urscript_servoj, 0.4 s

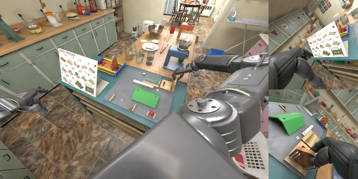R joints 48 98 -85 73 154 -47 -89, 341 -613 123, 0 0 -100, 87 50 0, 7, tips 13 28 104, 21 47 106, 6 47 105, -8 35 48, -18 34 44. L joints 91 62 -94 125 43 -56 63, 532 171 276, 25 -6 -97, -93 25 -26, 81, tips 13 10 103, 18 -89 104, 3 -90 105, -11 -90 102, -24 -88 86. Torso joints 837. Base. Head -35 52. Camera 114 -45 640, 50 -35 -79, -57 -82 0
servoj([0.8385, 1.7155, -1.4786, 1.2676, 2.6810, -0.8259, -1.5589]) # right
rq_move(233) # right
set_thumb([0.013, 0.028, 0.104]) # right
set_index([0.021, 0.047, 0.106]) # right
set_middle([0.006, 0.047, 0.105]) # right
set_ring([-0.008, 0.035, 0.048]) # right
set_little([-0.018, 0.034, 0.044]) # right
servoj([1.5871, 1.0768, -1.6427, 2.1760, 0.7580, -0.9784, 1.1076]) # left
rq_move(0) # left
set_thumb([0.013, 0.010, 0.103]) # left
set_index([0.018, -0.089, 0.104]) # left
set_middle([0.003, -0.090, 0.105]) # left
set_ring([-0.011, -0.090, 0.102]) # left
set_little([-0.024, -0.088, 0.086]) # left
set_torso([0.837])
set_base([0.000, 0.000, 0.0000])
set_head([-0.6107, 0.9072])

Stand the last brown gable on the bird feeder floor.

servoj([0.8397, 1.7205, -1.4683, 1.2728, 2.6681, -0.8309, -1.5450]) # right
rq_move(255) # right
set_thumb([0.015, 0.046, 0.097]) # right
set_index([0.019, 0.038, 0.102]) # right
set_middle([0.005, 0.038, 0.101]) # right
set_ring([-0.008, 0.034, 0.049]) # right
